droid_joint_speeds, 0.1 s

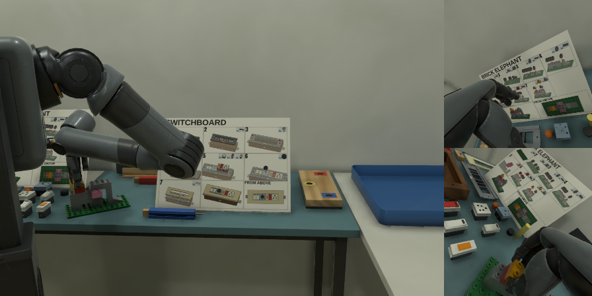R joints -7 49 -32 135 8 -71 50, 439 -199 859, 0 0 -100, 100 5 0, 26, tips 17 25 123, 25 68 125, 6 68 125, -14 43 56. L joints 95 37 -79 82 -114 72 -109, 603 -59 1044, 0 0 -100, -100 0 0, 96, tips 17 13 122, 29 -106 123, 6 -107 125, -18 -107 121. Torso joints 673. Base. Camera -830 -177 1286, 89 -36 -27, -38 -92 -3

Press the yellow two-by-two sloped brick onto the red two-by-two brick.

[0.00, 0.00, 0.00, 0.00, 0.00, 0.00, 0.00, 0.72, 0.000, 0.000, 0.000, 0.000, 0.000, 0.000, 0.000, 0.000, 0.000, 0.000, 0.000, 0.000, 0.00, 0.00, 0.00, 0.00, 0.00, 0.00, 0.00, 0.00, 0.000, 0.000, 0.000, 0.000, 0.000, 0.000, 0.000, 0.000, 0.000, 0.000, 0.000, 0.000, 0.000, 0.000, 0.000, 0.00]
